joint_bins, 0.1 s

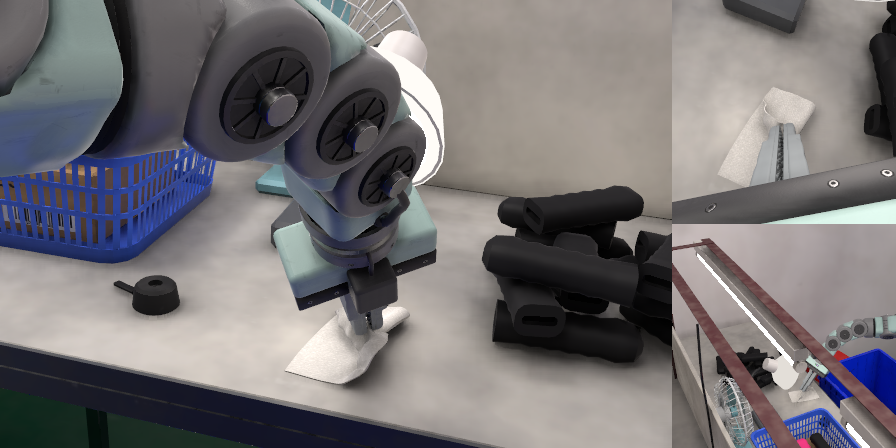R joints 18 4 20 17 60 -19 -71, 590 -311 37, 58 1 -81, 45 -84 32, 3. Torso joints 371. Camera 48 -402 355, 90 20 -39, 25 -97 6

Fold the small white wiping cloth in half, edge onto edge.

129 130 127 127 129 127 125 0 128
